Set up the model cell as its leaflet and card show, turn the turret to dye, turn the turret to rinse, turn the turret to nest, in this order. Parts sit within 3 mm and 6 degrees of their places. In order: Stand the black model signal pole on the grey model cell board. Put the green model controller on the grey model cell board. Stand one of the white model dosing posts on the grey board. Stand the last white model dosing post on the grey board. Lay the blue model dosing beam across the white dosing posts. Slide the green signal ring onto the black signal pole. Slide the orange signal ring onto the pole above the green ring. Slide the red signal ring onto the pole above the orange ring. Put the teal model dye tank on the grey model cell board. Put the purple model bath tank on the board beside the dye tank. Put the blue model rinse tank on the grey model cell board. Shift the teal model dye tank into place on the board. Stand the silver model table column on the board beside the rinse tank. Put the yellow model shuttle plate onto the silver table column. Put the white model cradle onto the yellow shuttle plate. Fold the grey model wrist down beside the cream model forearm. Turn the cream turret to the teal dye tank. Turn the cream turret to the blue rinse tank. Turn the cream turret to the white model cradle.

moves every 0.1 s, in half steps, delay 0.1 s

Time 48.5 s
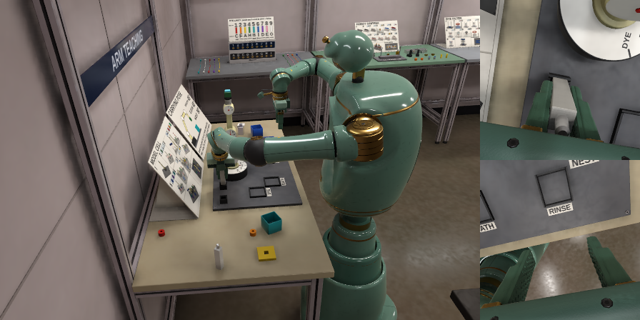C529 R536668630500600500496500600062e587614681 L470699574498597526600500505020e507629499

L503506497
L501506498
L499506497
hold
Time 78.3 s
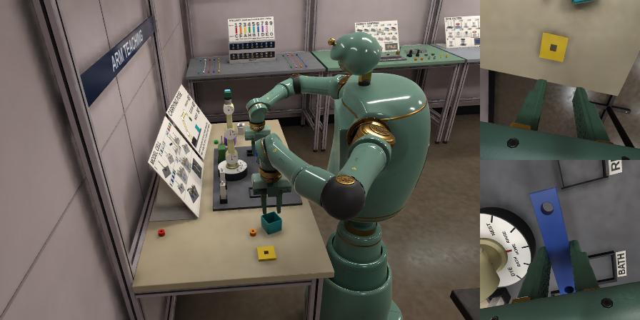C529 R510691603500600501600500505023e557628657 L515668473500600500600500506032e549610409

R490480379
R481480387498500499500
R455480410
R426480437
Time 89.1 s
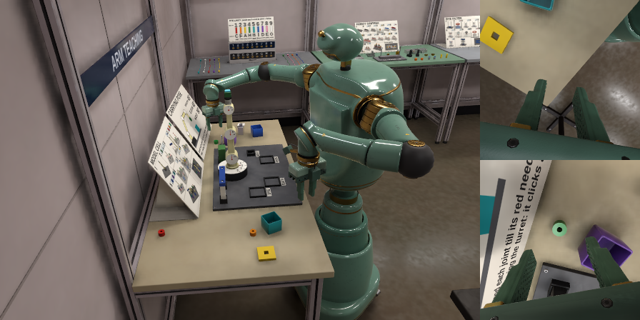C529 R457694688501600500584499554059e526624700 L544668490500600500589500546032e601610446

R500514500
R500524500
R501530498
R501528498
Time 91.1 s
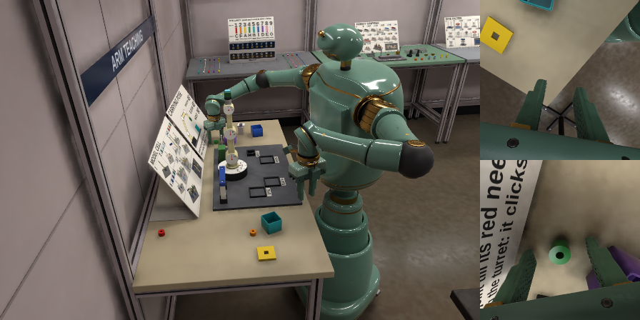C529 R457715688500600500584500554059e523632695 L544668490500600500589500546032e601610446

R500498500500500500460
R500498500500500500460
R502498501500500500472
hold
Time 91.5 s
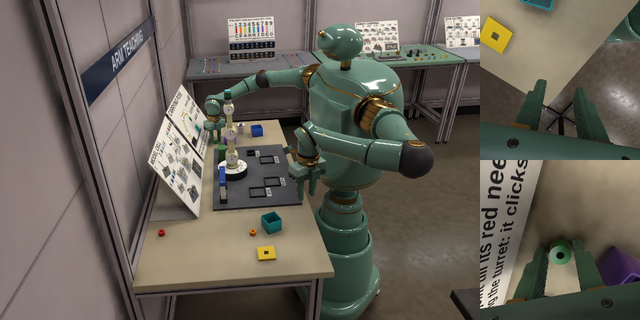C529 R457715688500600500584500554022e523632695 L544668490500600500589500546032e601610446

hold
R500500500500500500494
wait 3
R501490498
R503478497500496500500
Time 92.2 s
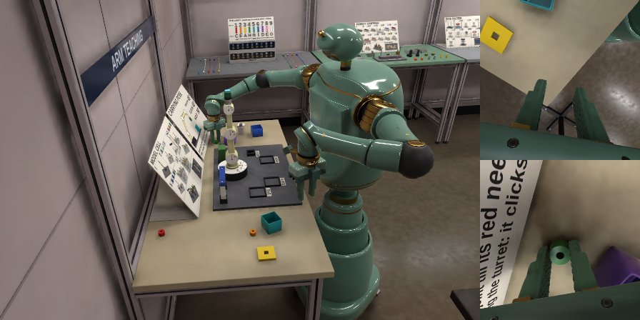C529 R457715688500600500584500554022e523632695 L544668490500600500589500546032e601610446

R507458485500488500500
R510442469500478500500
R517430453500464500500
R524424438500454500500
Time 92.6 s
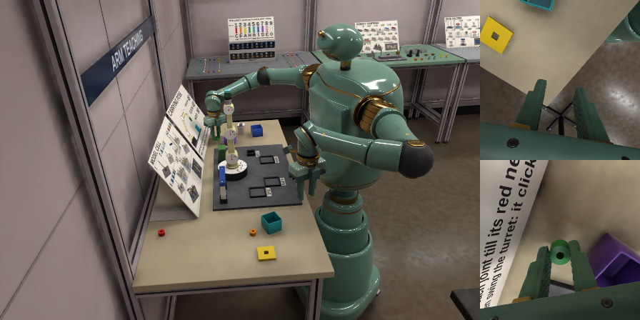C529 R458706684500600500579500561022e525628698 L544668490500600500589500546032e601610446

R527422429500448500500
R528422425501444498500
R526432424501444498500
R524444430501448498500
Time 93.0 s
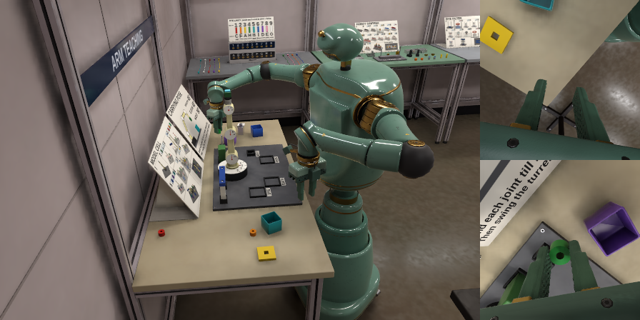C529 R463690670499600501551500586022e527622701 L544668490500600500589500546032e601610446

R519464447499460497500
R513482464498474499500
R507494483498488499500
R504498495500496500500
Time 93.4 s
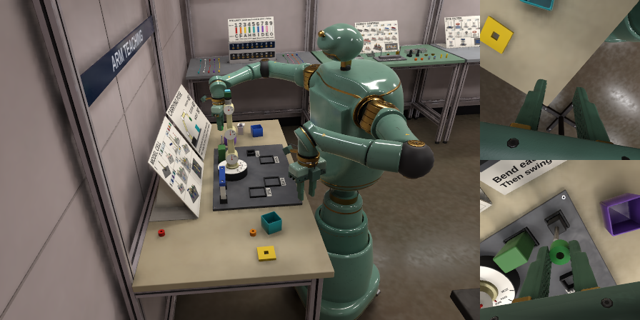C529 R467681658500600500523500597022e526619700 L544668490500600500589500546032e601610446

hold
R500498500
R500500500
R498506499
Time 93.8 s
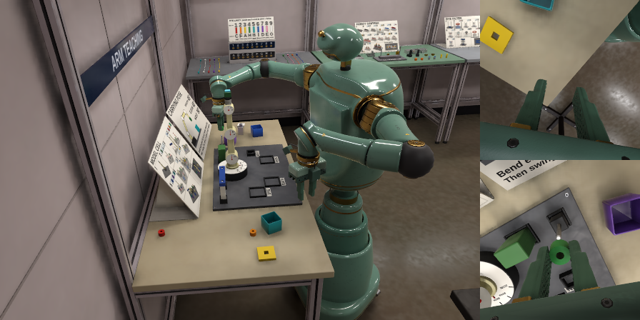C529 R467681657500600500521500598022e525619700 L544668490500600500589500546032e601610446

R499514497
R499522497
R499526497
R500526500
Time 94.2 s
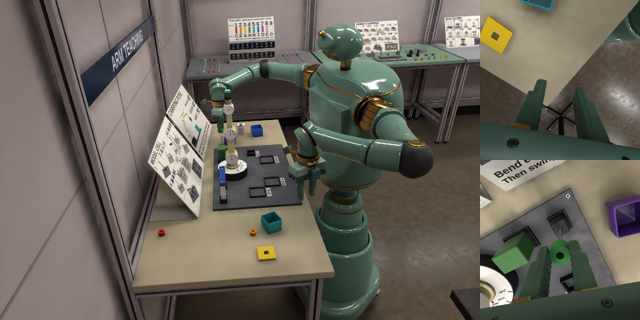C529 R467685657500600500521500598022e525620699 L544668490500600500589500546032e601610446

R500524500
R500522500
R500526500
R502528501
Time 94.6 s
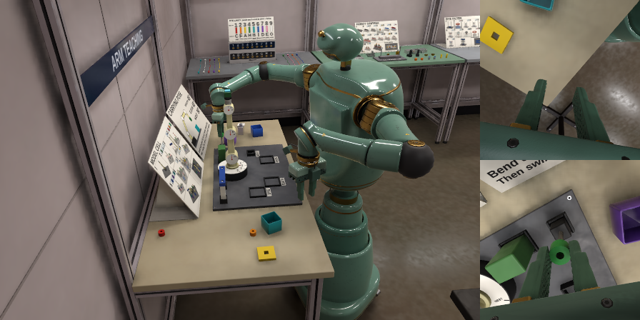C529 R467691657500600500521500598022e524622698 L544668490500600500589500546032e601610446

R502530501
R500530500
R500530500
R500528500
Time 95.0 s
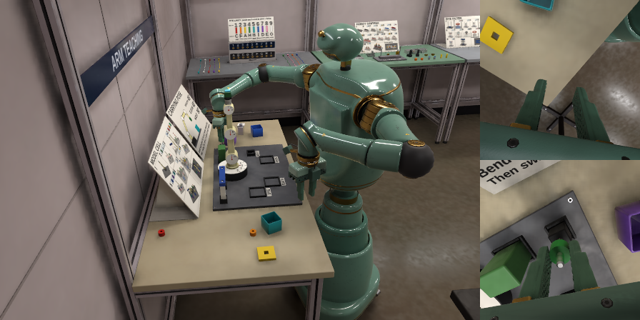C529 R467697657500600500521500598022e524625698 L544668490500600500589500546032e601610446

R500526500
R500518500
R502508501e498494499
R502504501e498494499
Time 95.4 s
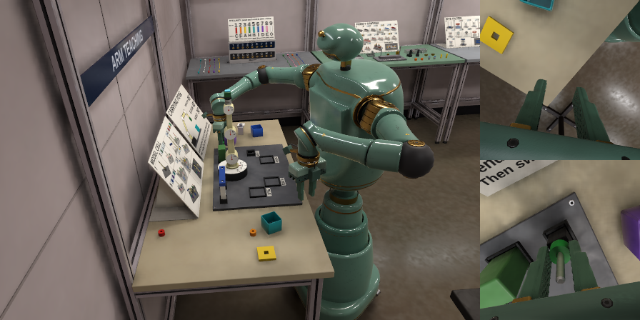C529 R467702657500600500521500598022e523627697 L544668490500600500589500546032e601610446

hold
hold
hold
R502502501498500499515
R502502501499500497514
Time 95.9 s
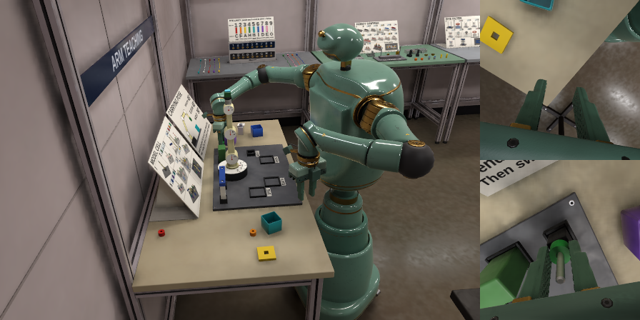C529 R467702657500600500521500598022e523626697 L544668490500600500589500546032e601610446

R502500501501500498500
hold
hold
hold
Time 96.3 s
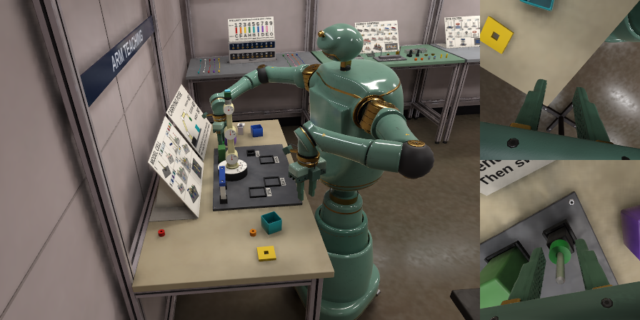C529 R467702657500600500521500598036e523626697 L544668490500600500589500546032e601610446

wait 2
R500496500
R500486500
R500474500
R502454501
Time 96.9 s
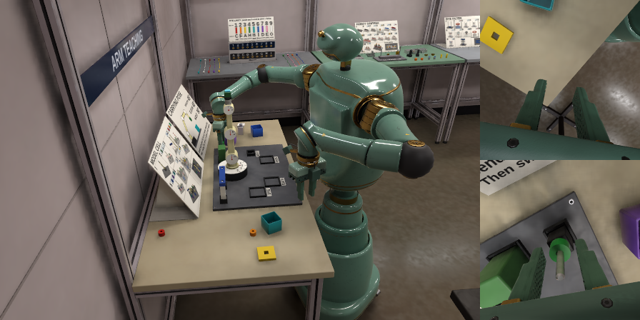C529 R467700657500600500521500598036e523626697 L544668490500600500589500546032e601610446

R504438499
R510432495
R522438490500500500500
R551460478
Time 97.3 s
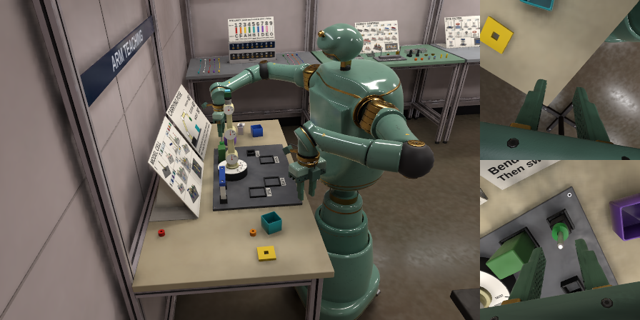C529 R468687656500600500521500598036e525621699 L544668490500600500589500546032e601610446

R580484465
R603502453
R612512449501500498505
R616518446
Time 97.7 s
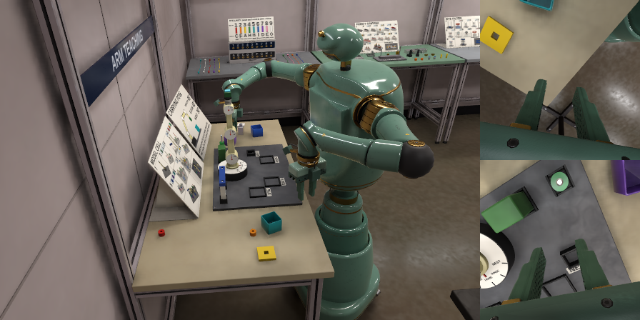C529 R486684648499600500521500598036e530620703 L544668490500600500589500546032e601610446

R614520444
R608520437
R595518425499500497509
R575518408e432524437
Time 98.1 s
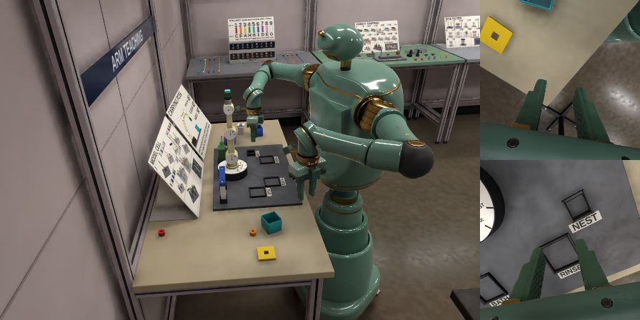C529 R510688635499600500521500598037e531622704 L544668490500600500589500546032e601610446

R559518393501500498503e411530409
R545518384e410538388
R537518382498500499504e421540377
R511516384
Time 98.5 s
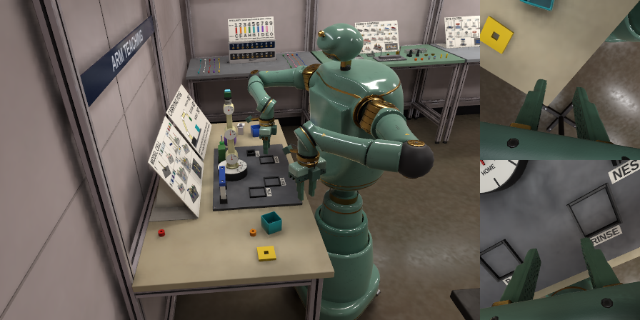C529 R521692611500600501521499598053e514629685 L544668490500600500589500546032e601610446

R485516386498498499504
R460516387
R445516388498500499500
R439516388
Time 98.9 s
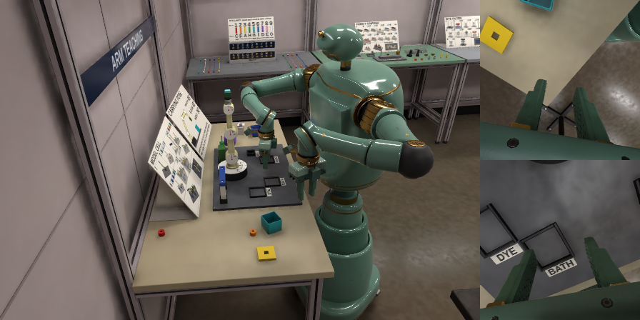C529 R517696586500600501521499598056e503635659 L544668490500600500589500546032e601610446

R437516388498500499503
R434516389
R436516390
R439514393
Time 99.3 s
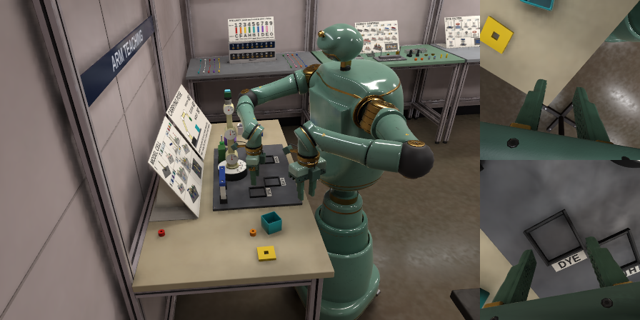C529 R503700562501600502521498598059e501636636 L544668490500600500589500546032e601610446

R443514400
R456510425
R469506452
R482502478
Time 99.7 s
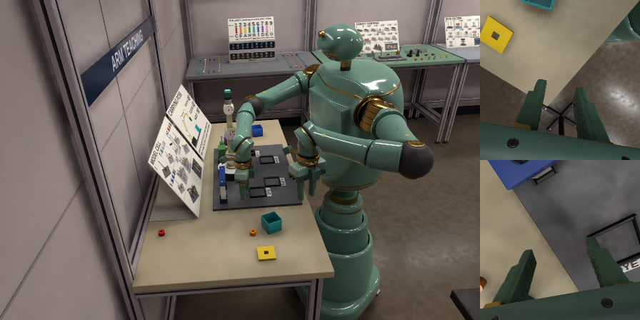C529 R493702543501600502521498598059e506636614 L544668490500600500589500546032e601610446

hold
R497500501497500501500
hold
hold
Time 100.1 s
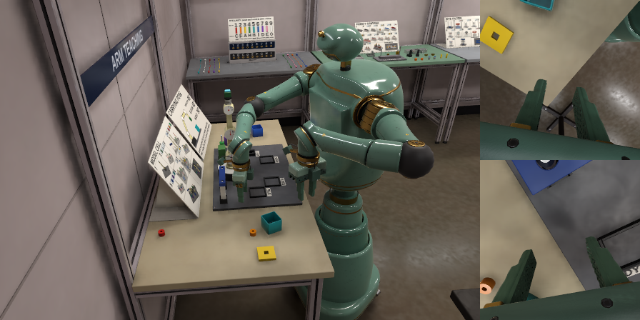C529 R492703542500600500521500598059e507636611 L544668490500600500589500546032e601610446

B500506500
B501515500
B501525500
B501534500
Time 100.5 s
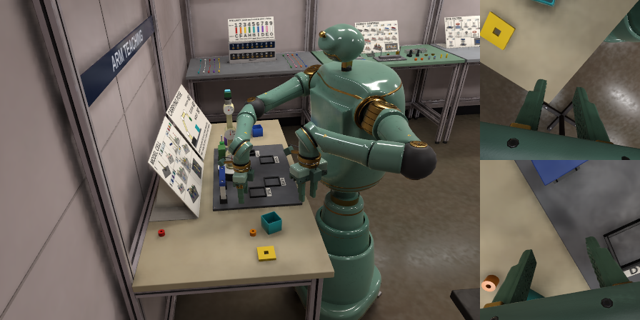C529 R492703538500600500521500598059e507636609 L545668486500600500589500546032e602610443

B501540499
B501545499
B502546500
B502545500
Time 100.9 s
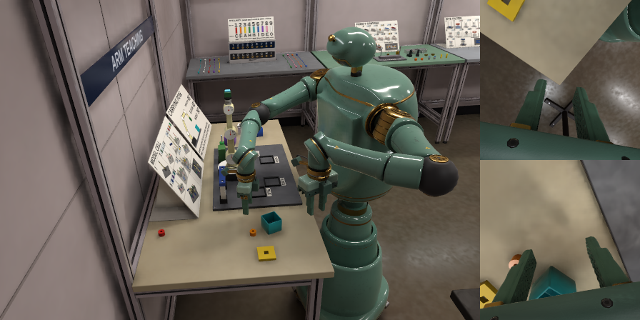C529 R497703520500600500521500598059e511636592 L549668469500600500589500546032e606610426

R500500500 B501540500
B501534500
B501526500
B501515500
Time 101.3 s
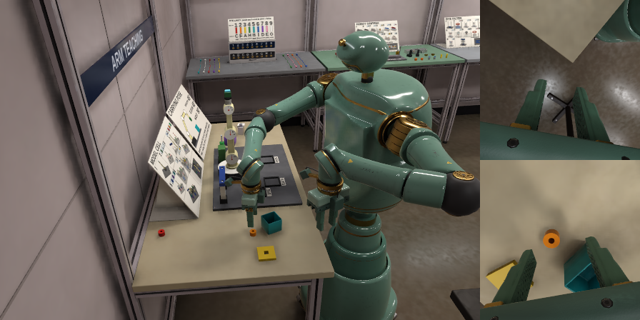C529 R500703504500600500521500598059e515636575 L553668452500600500589500546032e610610409

hold
hold
hold
hold
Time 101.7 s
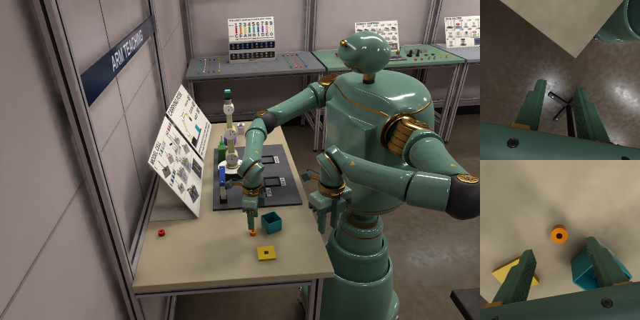C529 R500703502500600500521500598059e516636571 L553668450500600500589500546032e610610406

hold
hold
hold
R499506502
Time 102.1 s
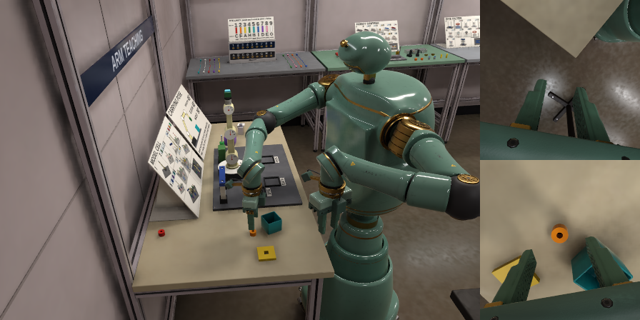C529 R501703502500600500521500598059e516637571 L553668450500600500589500546032e610610406

R500518500
R497532501
R497540503
R497540501
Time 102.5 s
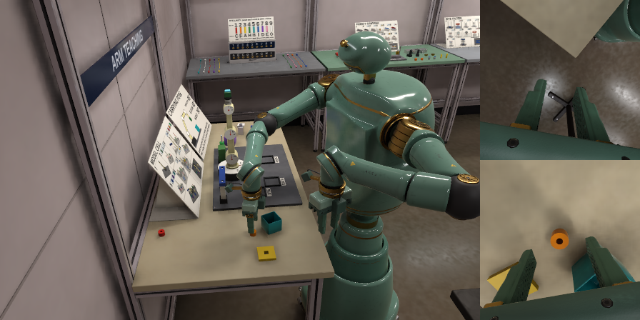C529 R500708502500600500521500598059e517639571 L553668450500600500589500546032e610610406

R497534501
R500522500
R500510500
hold
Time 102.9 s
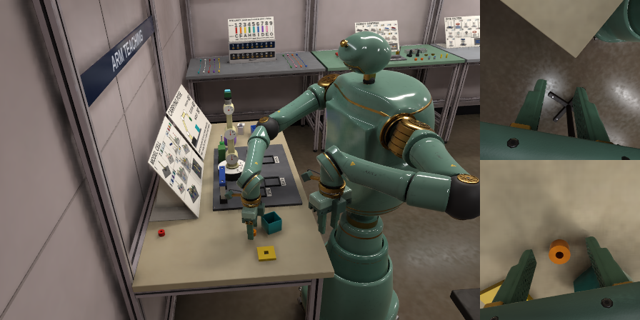C529 R500714502500600500521500598059e519643570 L553668450500600500589500546032e610610406

R502500501
R502500501500500500460
R500500500500500500460
R500498500498500499465
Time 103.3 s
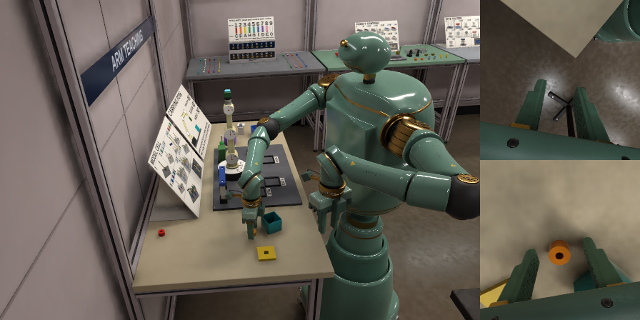C529 R500715502500600500521500598036e519643570 L553668450500600500589500546032e610610406

hold
hold
R502500501500500500493
R502500501502500501504
hold
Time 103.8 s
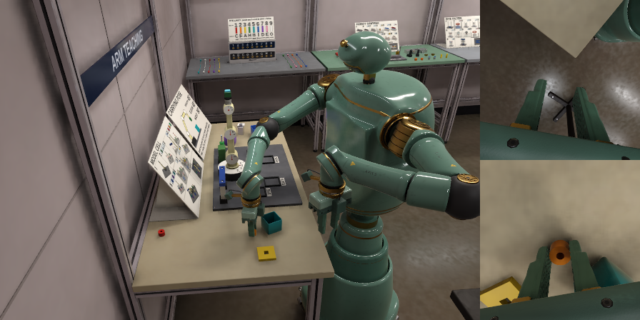C529 R500715502500600499521500598023e519643570 L553668450500600500589500546032e610610406

hold
hold
hold
R500488500
R501476503
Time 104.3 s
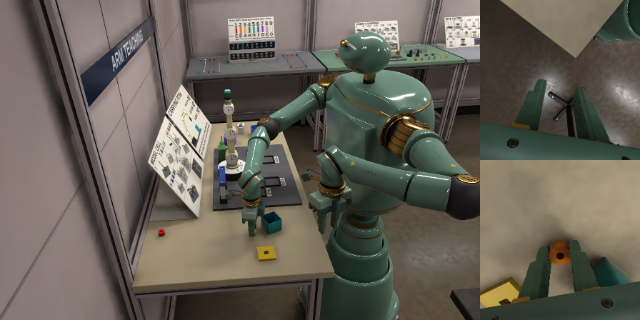C529 R500715502500600500521500598023e519643570 L553668450500600500589500546032e610610406

R503456509
R504440520
R511436545500500500500
R518440571
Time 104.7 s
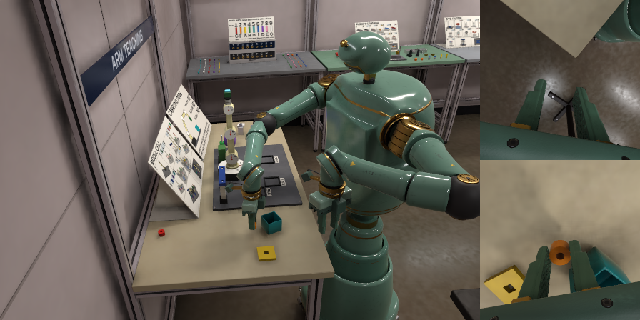C529 R500706504500600500521500598023e516638574 L553668450500600500589500546032e610610406

R522456595
R528470612
R530482617
R530488618
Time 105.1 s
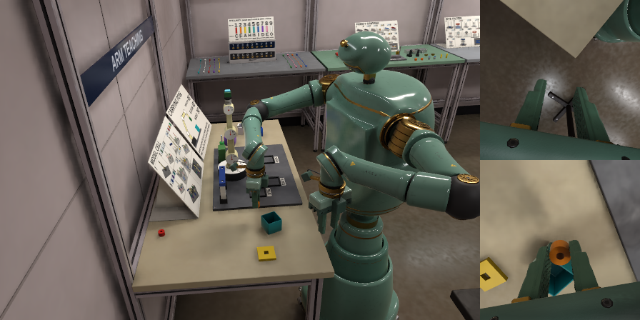C529 R505696523499600499521501598023e510633595 L553668450500600500589500546032e610610406

R529490620
R531490621
R531490621
R532490619502500501500
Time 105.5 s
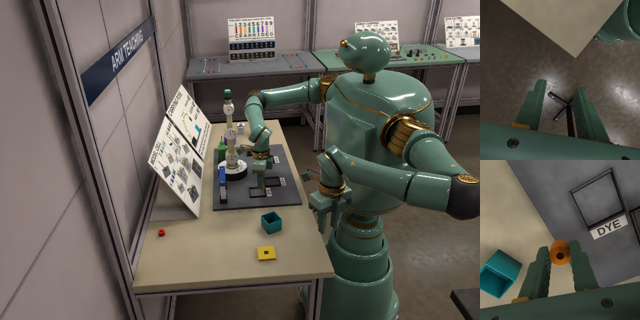C529 R511693548500600499521501598023e512631621 L553668450500600500589500546032e610610406

R530492618
R529492620
R527490622
R521490620
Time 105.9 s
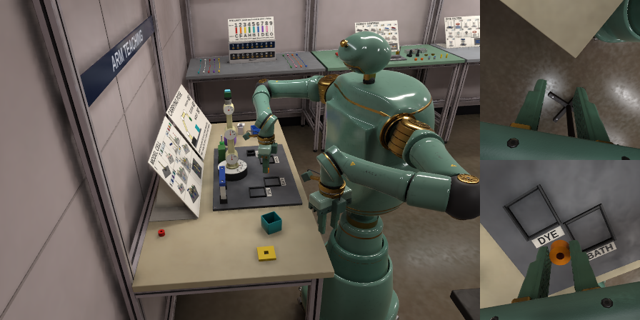C529 R518691574499600499521501598023e523627646 L553668450500600500589500546032e610610406

R515490620
R508490620
R496490618
R482490612
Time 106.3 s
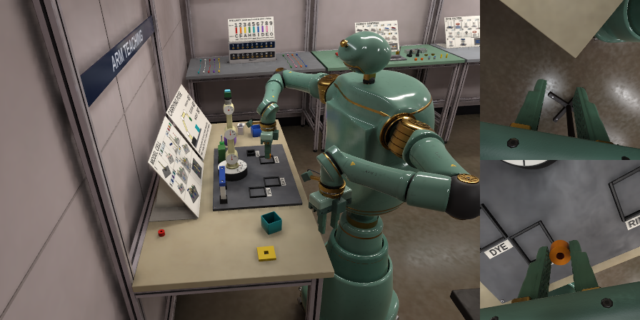C529 R521689600500600499521501598023e545622667 L553668450500600500589500546032e610610406

R454490599
R431488587
R415488578
R407488576
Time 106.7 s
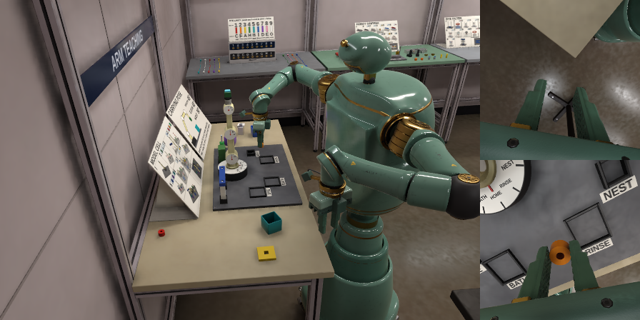C529 R512687622500600499521501598023e560618674 L553668450500600500589500546032e610610406

R403488574
R401488574
R402488572
R404488572
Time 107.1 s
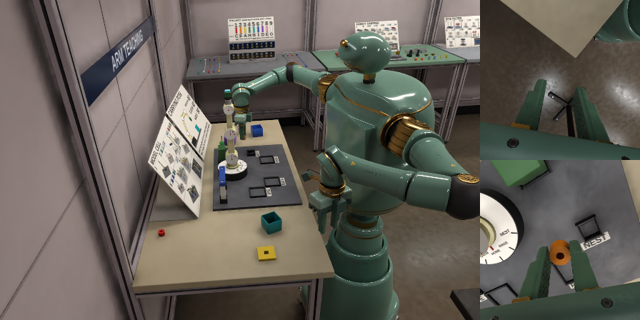C529 R492684638501600499521501598023e554618672 L553668450500600500589500546032e610610406

R409488570
R414490565501500503500e444498466
R434492549
R459494531
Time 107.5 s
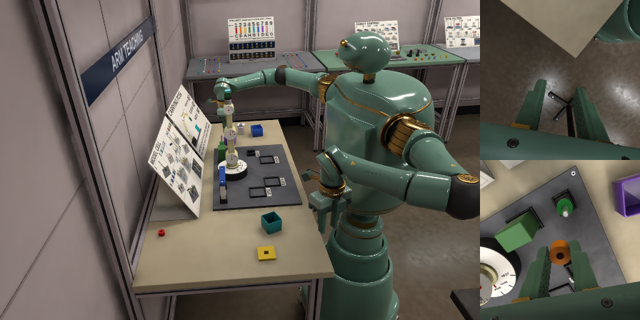C529 R472682653501600499521501598023e542619665 L553668450500600500589500546032e610610406

R481498515
hold
hold
hold
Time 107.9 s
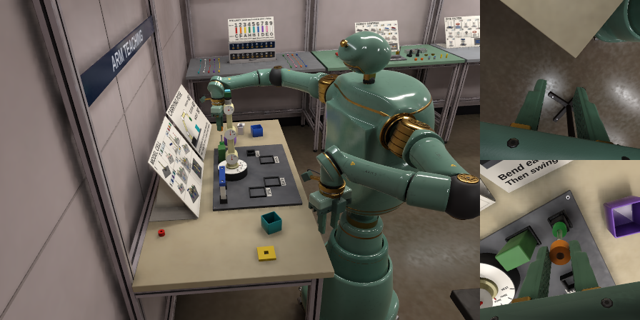C529 R466681657500600500521500598023e538619662 L553668450500600500589500546032e610610406

R500504500
R500512500
R500520500
R503526499
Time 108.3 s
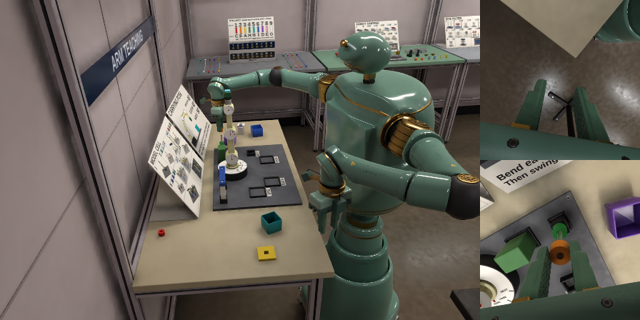C529 R466683658500600500521500598023e538620662 L553668450500600500589500546032e610610406

R503526499
R500522500
R500522500
R502528501
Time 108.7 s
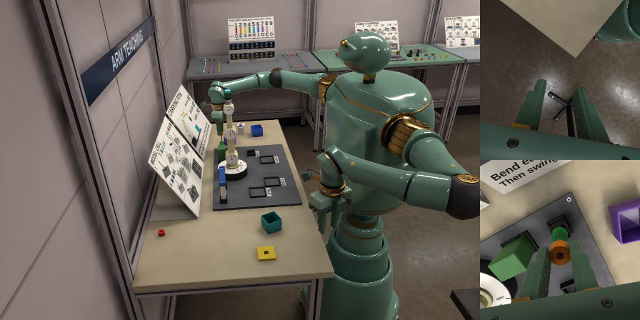C529 R466688657500600500521500598023e538621662 L553668450500600500589500546032e610610406

R500534500
R502532501
R502530501
R500524500
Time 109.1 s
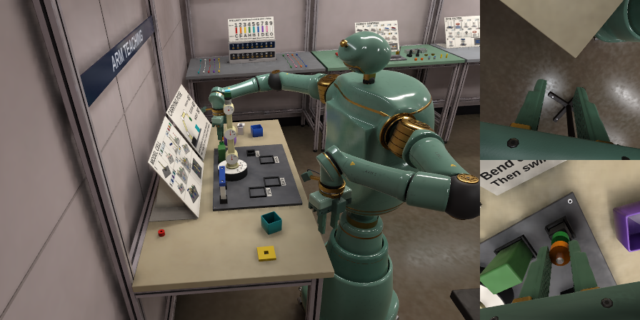C529 R467695657500600500521500598022e537624661 L553668450500600500589500546032e610610406

R500516500
R500508500
hold
hold
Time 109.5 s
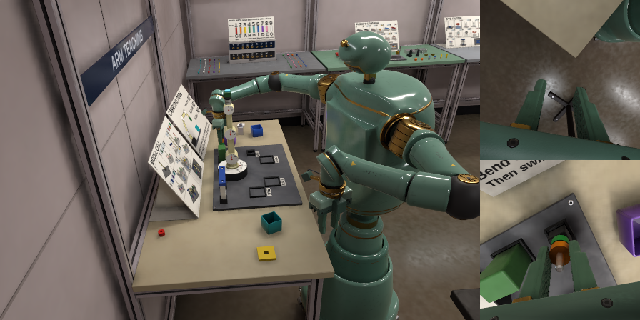C529 R467698657500600500521500598022e537625660 L553668450500600500589500546032e610610406

R499500502500500500500
hold
hold
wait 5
R500500500500500500515
